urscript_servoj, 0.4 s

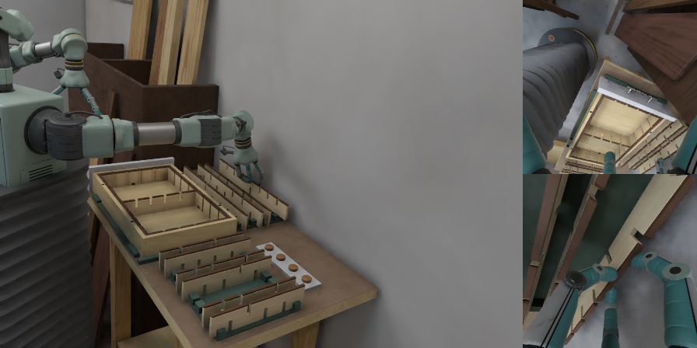R joints 91 38 -102 52 -118 83 -158, 683 -416 74, 24 -13 -96, 84 -48 27, 32, tips 0 2 141, 29 19 147, -29 19 148. L joints 101 39 -73 113 -124 137 53, 423 170 265, 0 0 -100, 89 45 0, 142, tips 0 109 127, 95 -55 129, -95 -55 129. Torso joints 384. Base. Camera -713 -1085 715, 85 38 -37, 44 -89 11
servoj([1.5880, 0.6607, -1.7819, 0.9033, -2.0509, 1.4442, -2.7568]) # right
rq_move(197) # right
set_thumb([0.000, 0.002, 0.141]) # right
set_index([0.029, 0.019, 0.147]) # right
set_middle([-0.029, 0.019, 0.148]) # right
servoj([1.7663, 0.6762, -1.2813, 1.9729, -2.1666, 2.3939, 0.9260]) # left
rq_move(0) # left
set_thumb([0.000, 0.109, 0.127]) # left
set_index([0.095, -0.055, 0.129]) # left
set_middle([-0.095, -0.055, 0.129]) # left
set_torso([0.384])
set_base([0.000, 0.000, 0.0000])

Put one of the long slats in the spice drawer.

servoj([1.6081, 0.6683, -1.7862, 0.9231, -2.0564, 1.4561, -2.7507]) # right
rq_move(202) # right
set_thumb([0.000, 0.019, 0.128]) # right
set_index([0.025, 0.004, 0.143]) # right
set_middle([-0.024, 0.004, 0.144]) # right
set_index([0.096, -0.055, 0.128]) # left
set_middle([-0.096, -0.055, 0.128]) # left
set_base([0.000, 0.000, 0.0002])
